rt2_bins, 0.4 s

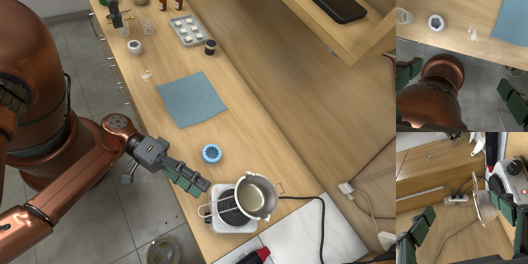R 522 -667 925, 50 -86 -5, -2 5 -100, 109. L 501 -100 1030, 0 0 -100, 0 -100 0, 138. Camera 427 -725 1438, 28 35 -89, 89 -45 10

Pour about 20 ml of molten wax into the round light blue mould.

0 136 111 117 123 126 135 160 128 128 128 128 128 128 0
